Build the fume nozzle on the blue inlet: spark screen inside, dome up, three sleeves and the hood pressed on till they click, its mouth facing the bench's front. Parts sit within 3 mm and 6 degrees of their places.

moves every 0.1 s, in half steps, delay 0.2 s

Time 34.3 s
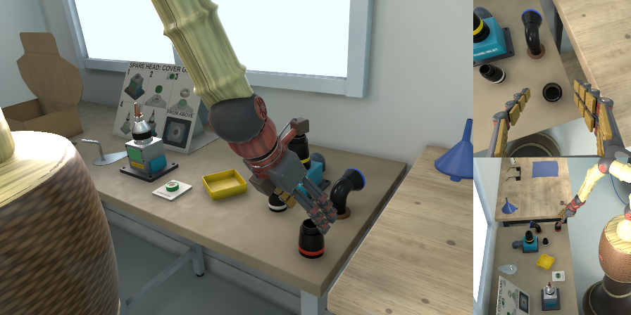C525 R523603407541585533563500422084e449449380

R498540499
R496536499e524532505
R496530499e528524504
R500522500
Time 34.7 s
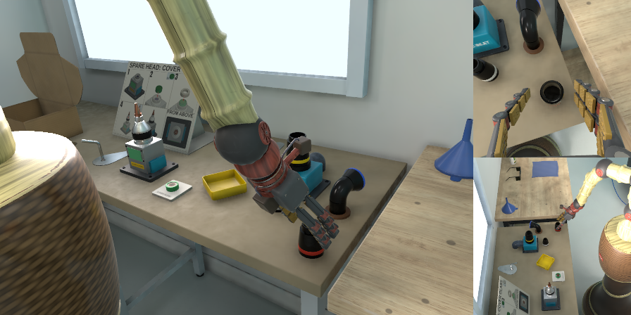C525 R524613408541585533563500422084e452457380

R496520499
hold
R496500499
hold
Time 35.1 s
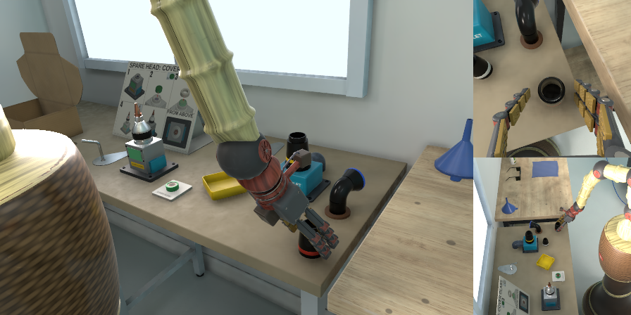C525 R524618408541585533563500422084e456462381

hold
R498496499500500500460
R498496499500500500460
R496496499500500500460
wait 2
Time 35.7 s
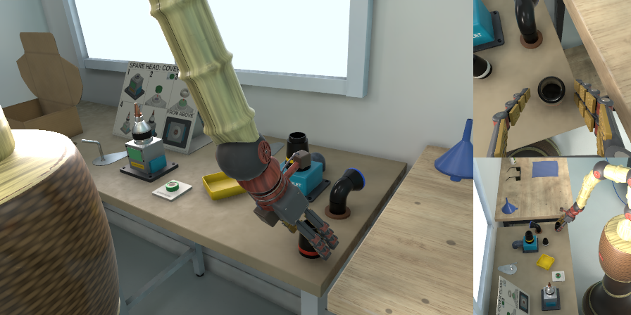C525 R524618408541585533563500422084e456462381

R498496499
R498496499500500500460
R498496499500500500465
hold
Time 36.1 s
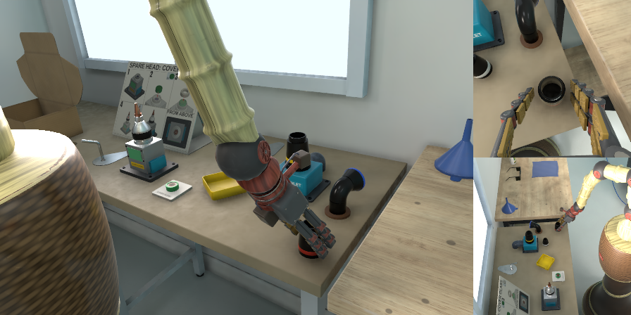C525 R523618408541585533563500422066e456462381

hold
hold
hold
R498490499
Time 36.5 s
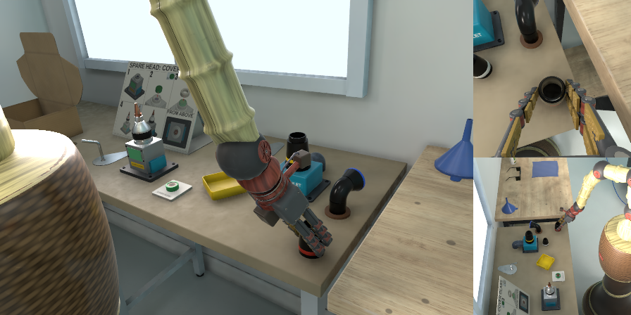C525 R524618408541585533563500422052e456462381

R497476501
R497458507
R498446521500496500500
R498436538500492500500
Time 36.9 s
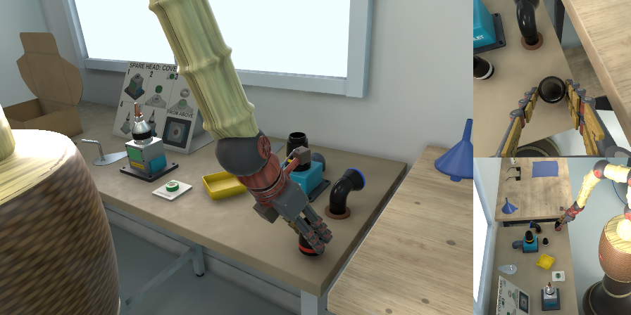C525 R524616408541585533563500422051e455461381

R501432554500490500500
R502430567500486500500
R502430578502484501500
R503428582502482501500
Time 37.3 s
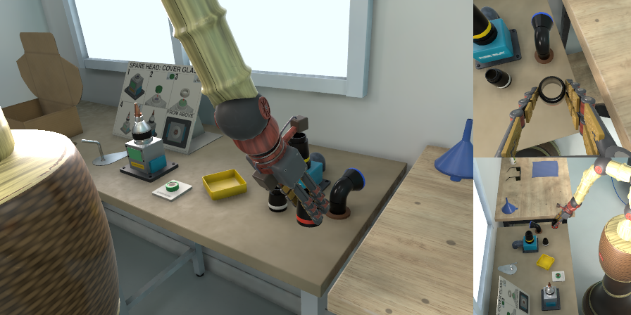C525 R524603417540585534567499425051e452450384

R500430584502482501500
R499432585502482501500
R501434588502482501500
R501434588502482501500
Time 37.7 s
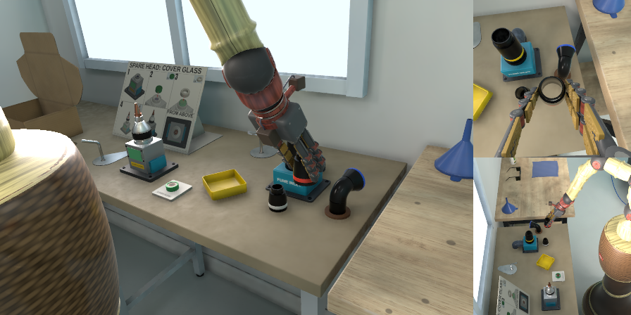C525 R525589434535585539575499434051e452439391

R501434586502484501500
R502442589500484500500
R503456593500484500500
R502476591502484501500
